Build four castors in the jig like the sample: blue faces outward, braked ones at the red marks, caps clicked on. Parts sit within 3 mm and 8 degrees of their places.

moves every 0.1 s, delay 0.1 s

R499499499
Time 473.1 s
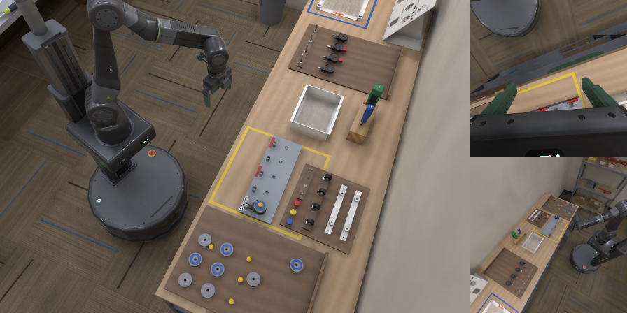C560 R486792486500600500564500576110e406686483

B500503500
B500509500
B500518500
B500527500
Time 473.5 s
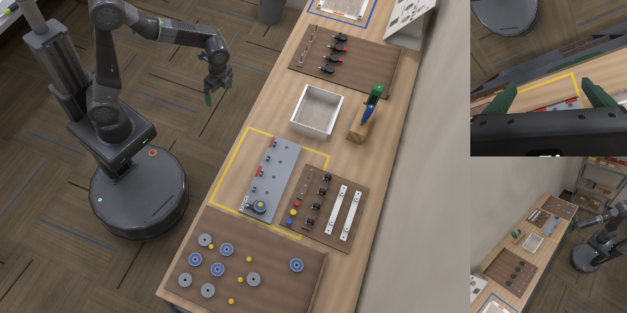C560 R488792489500600500564500576110e409686486

B500536501
B500544501
B500551501
R500500501 B500556501
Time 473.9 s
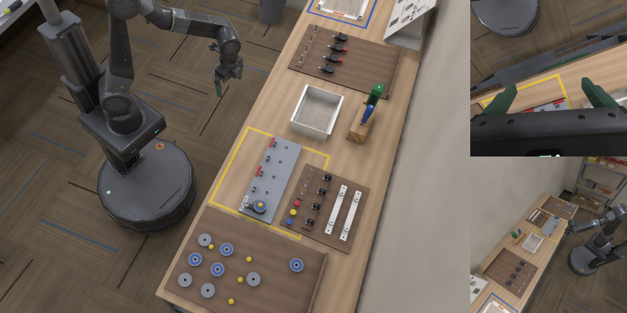C560 R500792504500600500564500577110e421686500

B500561501
B500565500
B500567500
B500568501
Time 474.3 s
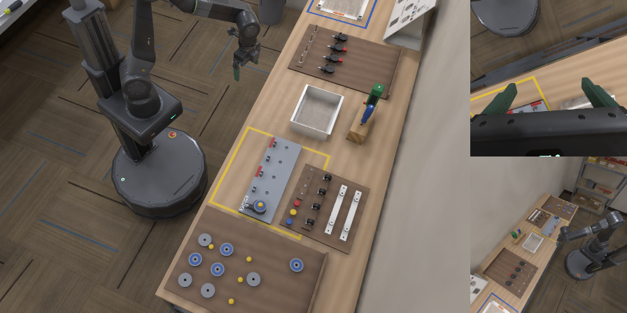C560 R518792526500600500564500577110e439686522

B500568501
B500567501
B500565501
B500561501
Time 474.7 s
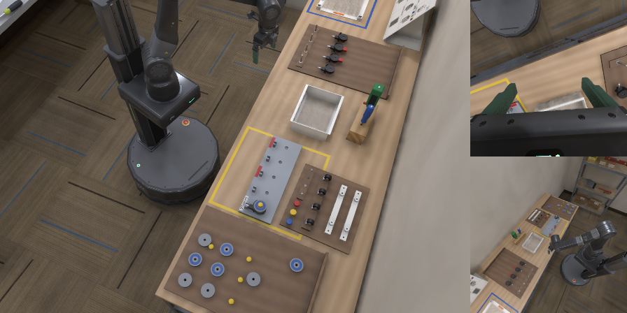C560 R537792549500600500564501577110e458686545

B500556501
B500550501
B500543500
B501535500
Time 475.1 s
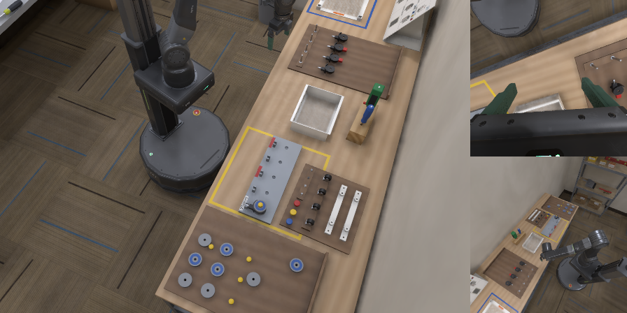C560 R552792567500600500564501577110e472686562

B501527500
B500518500
B499509500
hold
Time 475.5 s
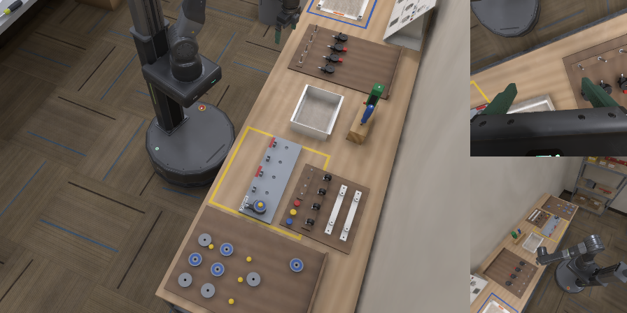C560 R557792573500600500564501577110e477686569

hold
hold
hold
hold
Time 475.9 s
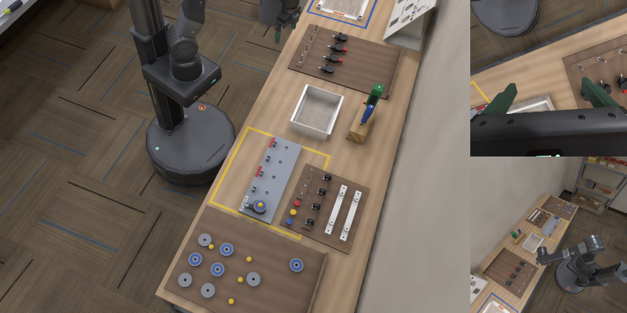C560 R557792573500600500564500577110e478686569

hold
R500500500500500500460
R503505502500499500460
R507511505500498500460
R516521511500495500500
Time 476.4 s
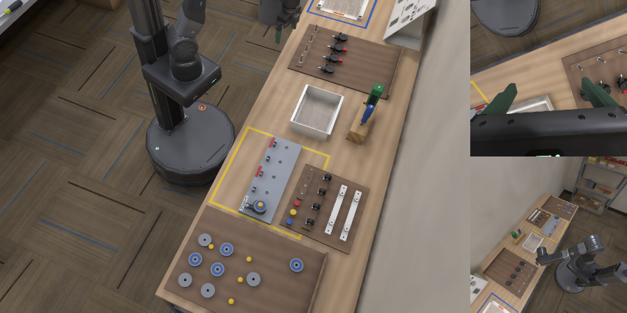C560 R558794574499600500563501578110e480687570

R524530516500492500460
R528536518500490500460
R528539518501489499460
R527541518501489499478
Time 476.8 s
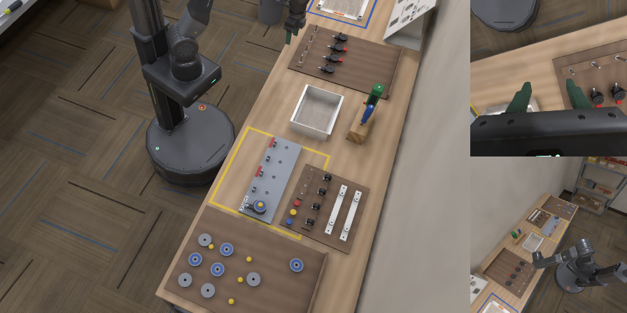C560 R569808581499600499553501585038e497695576

R527541517500489499500
R524539515500492499500
R519534511500496499500
R511524506
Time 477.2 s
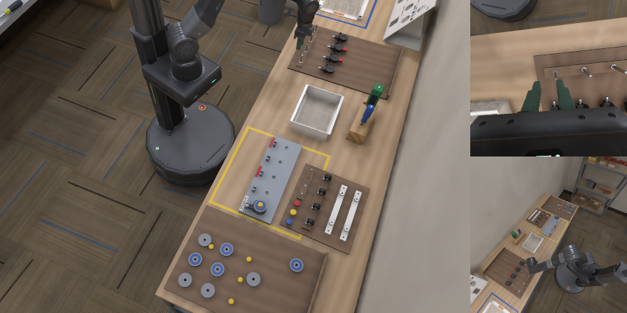C560 R580826588499600499540501591026e512707583

R503515502
R499506500
hold
R499499500
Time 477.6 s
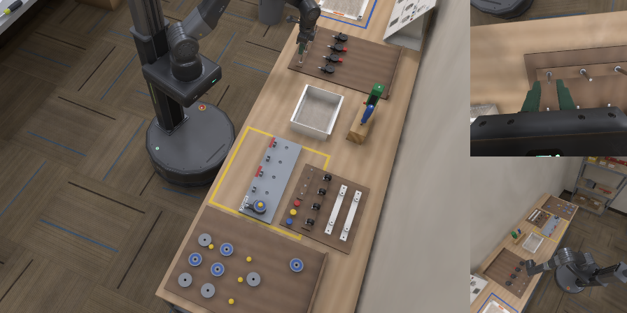C560 R582832589500600499540501592026e515709584

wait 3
R498499499
R498498499
hold
hold
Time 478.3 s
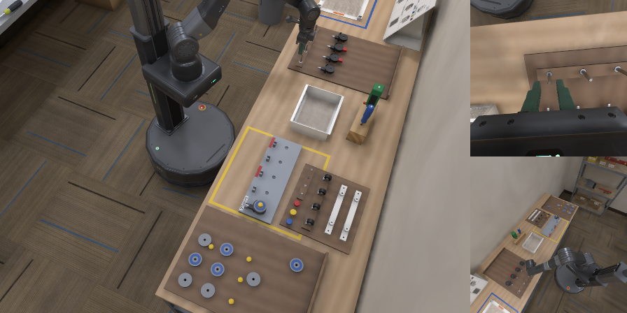C560 R582831589500600499540501592026e515709584

hold
R502505498
R504512497
R503520498
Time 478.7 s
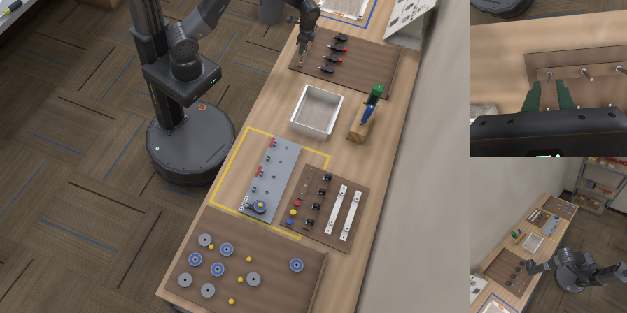C560 R583834589500600499540501592026e517711584

R501524499501500500500
R499520499
R499513500
R498506500
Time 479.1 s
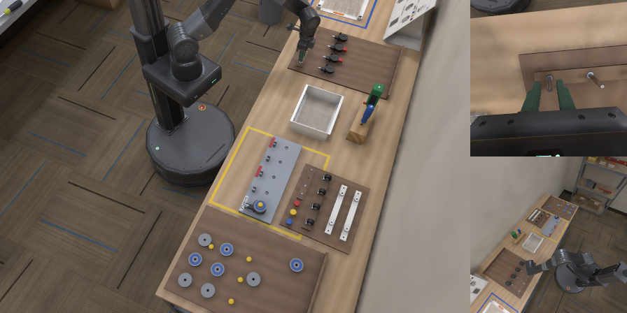C560 R584843588499600500540500592026e521715585

hold
hold
R499499500500500500474
R499499500
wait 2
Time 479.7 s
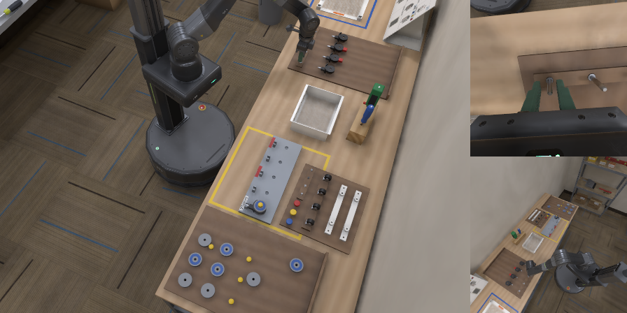C560 R583843588499600500540500592020e521716585

hold
hold
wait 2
R499493499
R498486499
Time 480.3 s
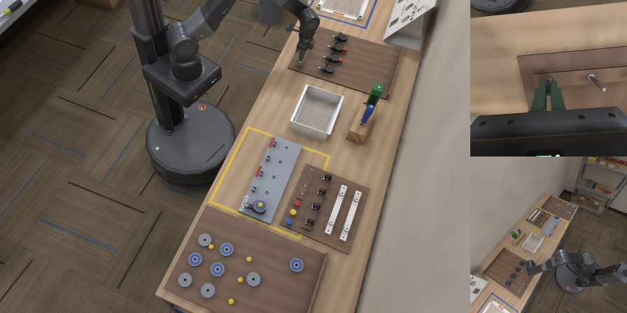C560 R583843589500600500540500592007e521715585

R497474496
R496464491
R494460480
R490463470
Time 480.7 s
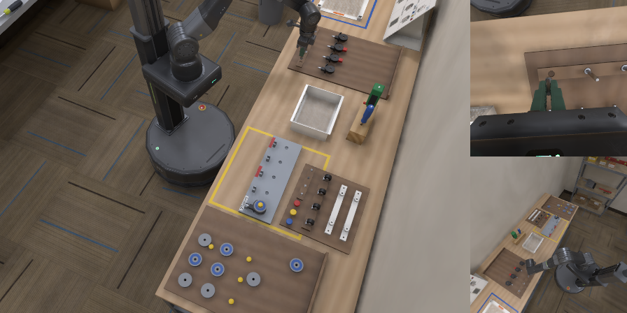C560 R583831586500600500540500592007e514707580

R487473459
R486484452
R485494448
R484499447
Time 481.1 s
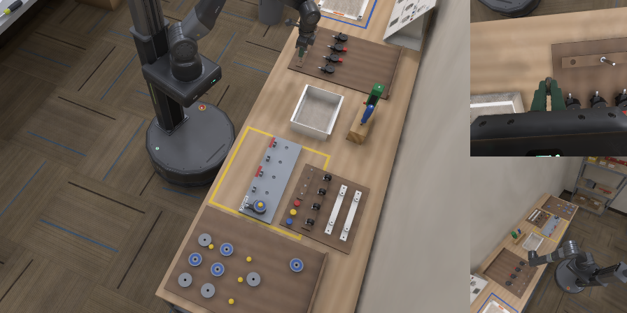C560 R577821567500600501540500592007e507701569

R484499447
R484498448
R485499448
R485501448
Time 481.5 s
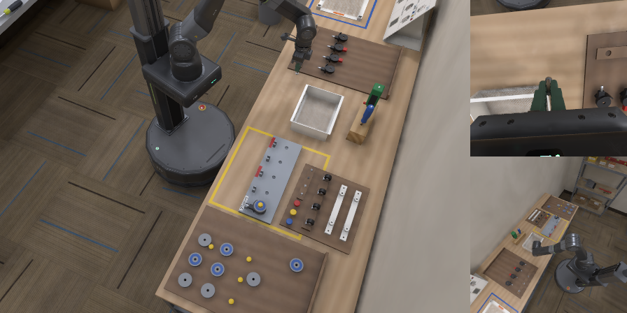C560 R571821544500600501540500592007e505699558

R484501449
R482500450
R482499449
R483499449
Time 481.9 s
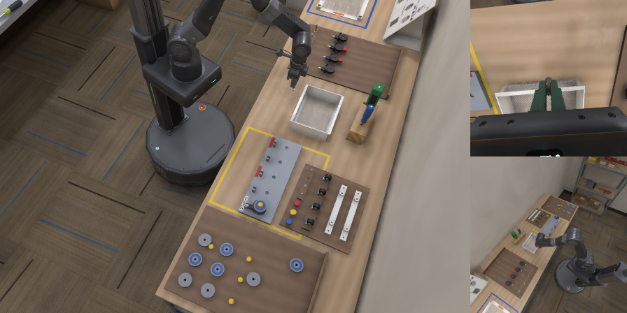C560 R564821521500600501540500592007e503698547

R484499449
R484498448
R485498449
R486498450
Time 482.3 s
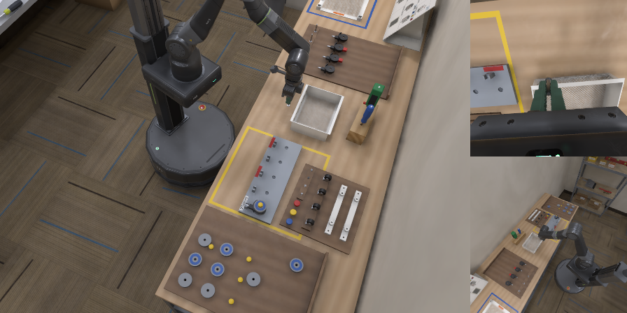C560 R558821498500600501540500592007e502700536

R485498450
R483499450
R483500449
R485500448
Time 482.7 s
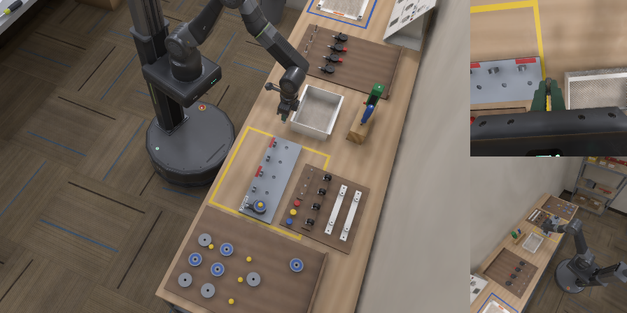C560 R551821476500600501540500592007e501703524

R487500448
R487500449
R485499449
R483499448
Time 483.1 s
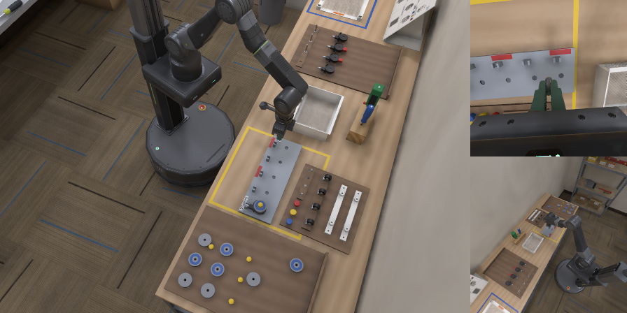C560 R546821452499600501540500592007e500710511

R483499450
R485501452
R485503452
R485507452
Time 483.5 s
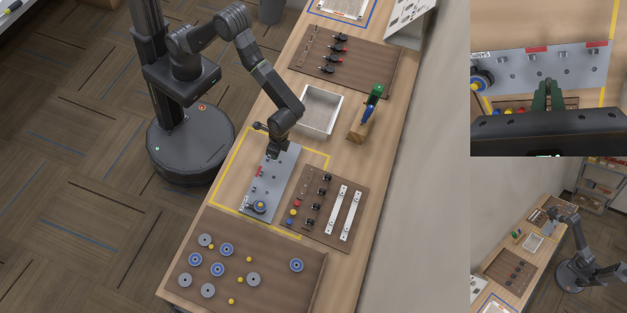C560 R539821430500600501540500592007e499718498

R486516455
R489525462
R493532475
R497534489
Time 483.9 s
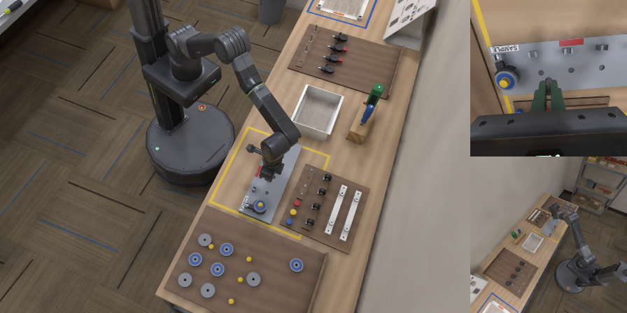C560 R534830411499600501540499592007e499732486

R499526498
R499515500
R499505501
hold
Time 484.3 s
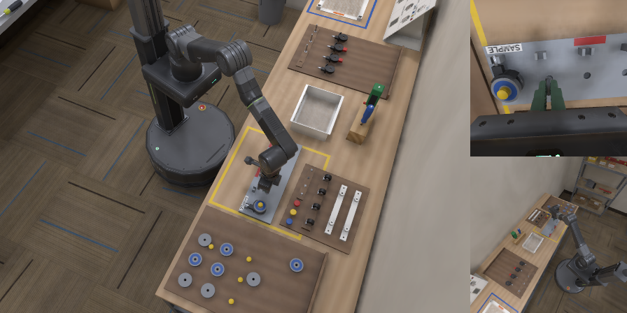C560 R533840409500600500540500592007e500736483

hold
hold
R500499501
R501499502
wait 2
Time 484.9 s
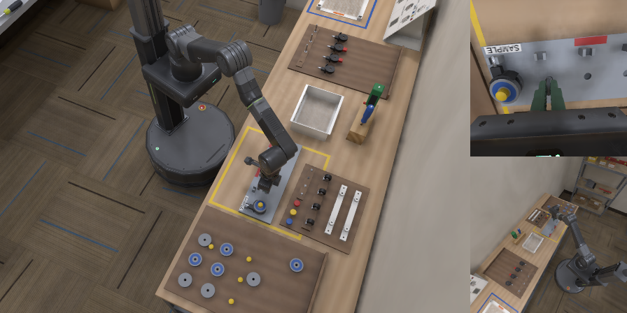C560 R533840409500600500540500592007e500736483

hold
R501500501
R502501501
R501502501
R500502501
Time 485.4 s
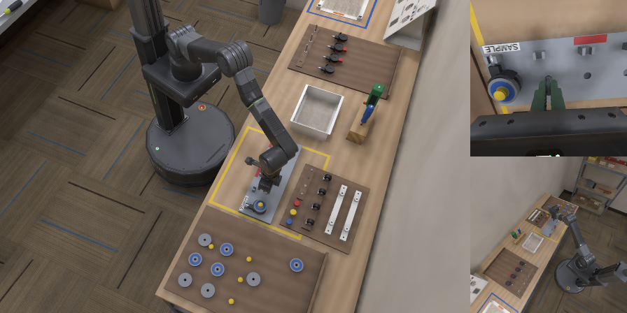C560 R534841409500600500540500592007e501737483

R500502501
R500503501
R500505501
R500505500
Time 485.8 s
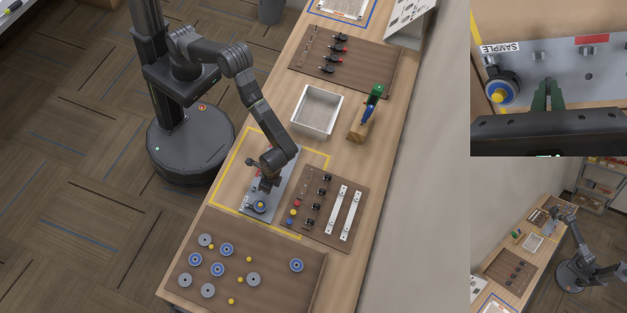C560 R534843409500600500540500592007e501738483

R500503500
hold
hold
R500502501499500500515
hold
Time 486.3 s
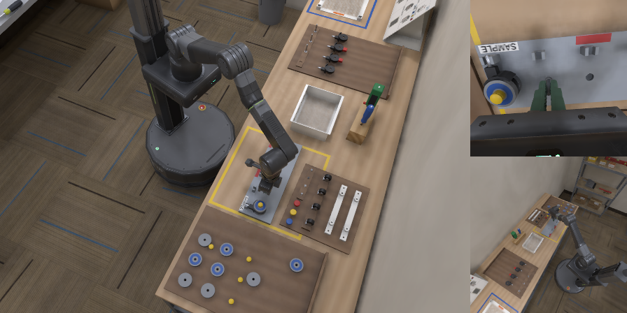C560 R534843409500600500540500592007e501738483

hold
hold
hold
hold
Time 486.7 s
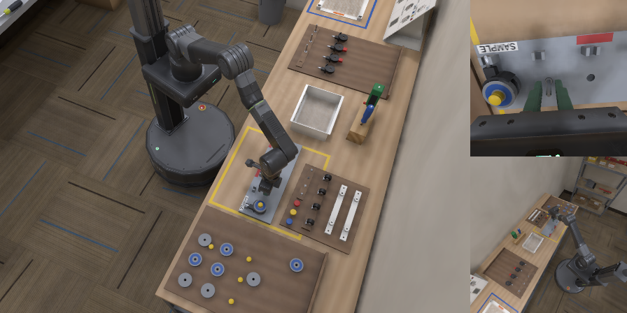C560 R534844409499600500540501592022e502739483

R499495501
R500489501
R500479501
R500469501
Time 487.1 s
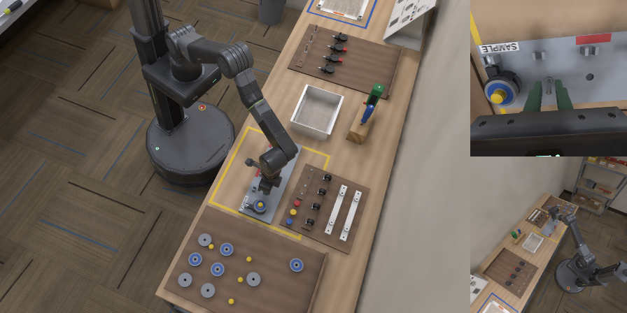C560 R534841409500600500540501592022e501736484

R502468509500500500504
R507475523
R511485536
R511493546
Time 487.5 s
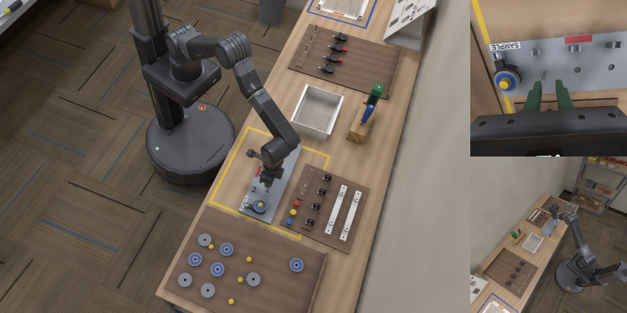C560 R536830416500600499540501592026e500726491

R513496551
R515496552
R515498553
R514500554
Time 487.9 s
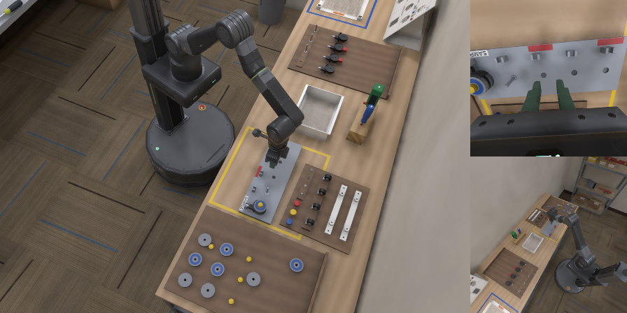C560 R542828437500600499540501592026e502715504

R514501554
R515502552
R516500551
R516497552
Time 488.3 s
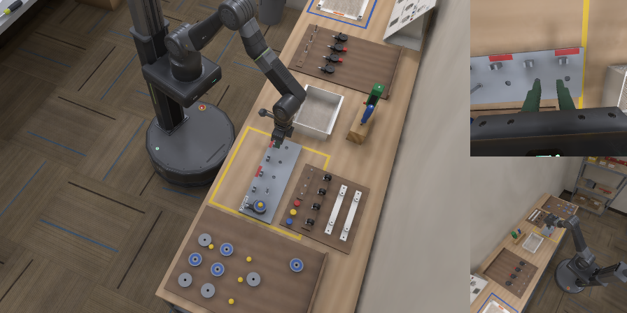C560 R549829461499600499540501592026e504709517

R516497551
R517498549
R517499549
R514498552
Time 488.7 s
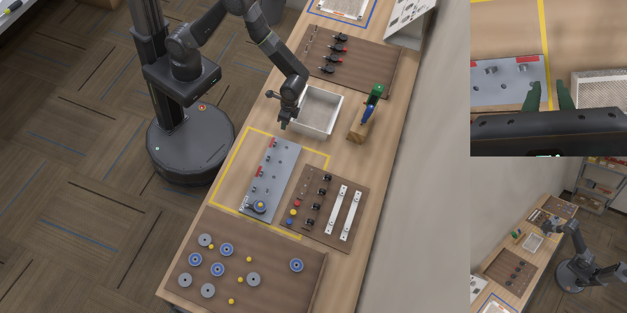C560 R556828483499600499540501592026e507705530

R513498554
R513499553
R514499552
R514498551
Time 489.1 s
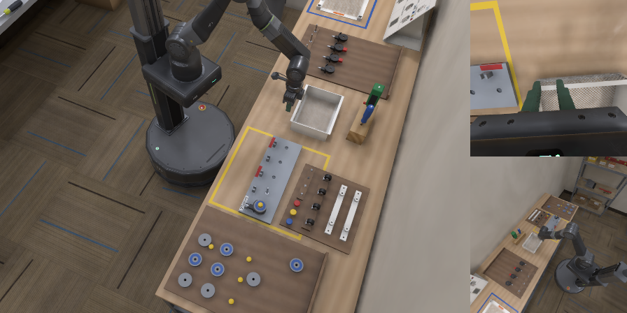C560 R562828506499600499540501592026e508702542

R514498551
R515498551501500499500
R515499550
R515500550
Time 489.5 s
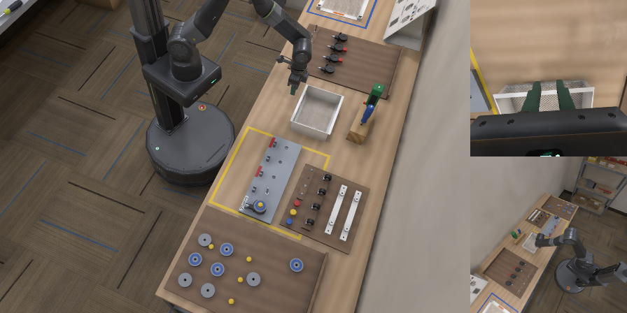C560 R569827529500600499540501592026e510702554

R514501551
R512501552
R511501552
R512501551
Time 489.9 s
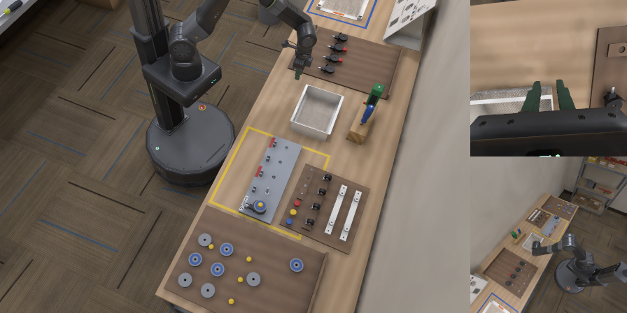C560 R575828552500600499540501592026e512703566

R513501550
R513500551
R513499552
R514498551
